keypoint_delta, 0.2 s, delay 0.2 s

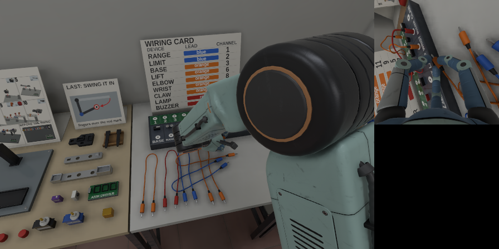R 134 547 456, 53 65 53, -61 74 -30, 15, tips 0 -20 147, 11 3 145, -12 6 146. Base. Camera 598, 0 72 70, 100 0 0

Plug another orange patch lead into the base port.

R470462492463523509471492529i491500496m509499497 B500500500
